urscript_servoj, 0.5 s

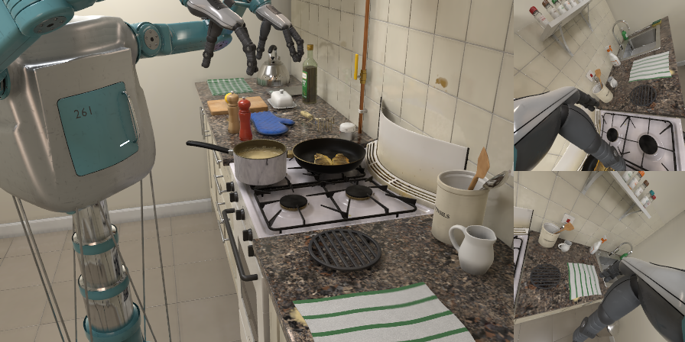R joints 121 1 -88 78 -98 90 -102, 467 66 1397, 0 0 -100, 100 0 0, 96, tips 15 -12 123, 21 106 124, 4 106 125. L joints 10 83 28 121 84 -91 31, 371 417 1345, 3 -5 -100, -100 -4 -2, 96, tips 15 12 123, 21 -106 124, 4 -106 125. Torso joints 492. Camera 1048 -701 1592, -51 75 -41, 84 55 -3
servoj([2.1061, 0.0104, -1.5329, 1.3699, -1.7119, 1.5786, -1.7858]) # right
rq_move(0) # right
set_thumb([0.015, -0.012, 0.123]) # right
set_index([0.021, 0.106, 0.124]) # right
set_middle([0.004, 0.106, 0.125]) # right
servoj([0.1749, 1.4470, 0.4830, 2.1097, 1.4727, -1.5803, 0.5440]) # left
rq_move(0) # left
set_thumb([0.015, 0.012, 0.123]) # left
set_index([0.021, -0.106, 0.124]) # left
set_middle([0.004, -0.106, 0.125]) # left
set_torso([0.492])

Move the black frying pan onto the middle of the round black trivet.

servoj([-0.1219, 1.1327, 0.6366, 2.0629, 1.2134, -1.3108, 0.8938]) # left
